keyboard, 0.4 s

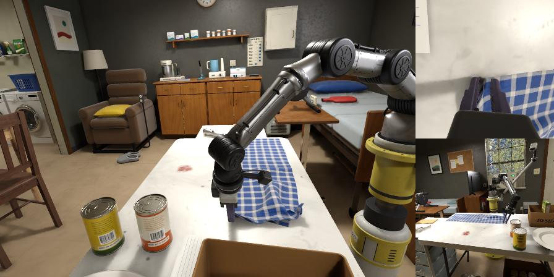R 39 398 491, 6 93 37, 14 -38 92, 15. Camera 419, -2 34 94, 100 6 0

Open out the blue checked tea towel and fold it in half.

> a2 s4 k2 z3
